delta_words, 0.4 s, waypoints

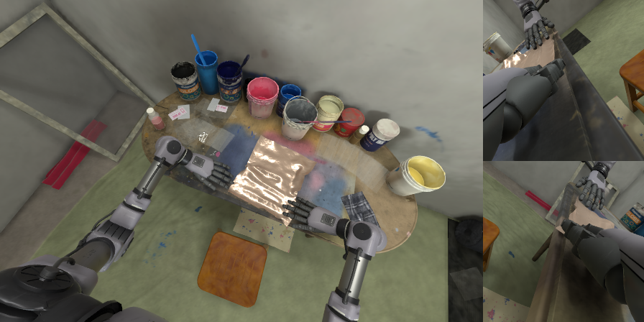R 245 778 100, -19 97 13, -86 -23 46, 31, tips 56 104 75, 30 144 96, 5 156 99, -20 145 97, -45 124 84. L -132 766 274, 19 98 -6, -92 20 34, 26, tips 55 -104 74, 30 -139 102, 5 -150 105, -20 -139 103, -44 -121 86. Base. Camera 1247, 0 91 42, 100 0 0

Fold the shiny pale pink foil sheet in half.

R right 3 down 9 near 5 tipnear 2 tipright 2 close 17t500500500i499491509m500482517r501495505l500500500 L left 8 up 34 away 7 tipnear 1 ccw 2 open 1i501496496m500500500r499496496l500499498 B500500500
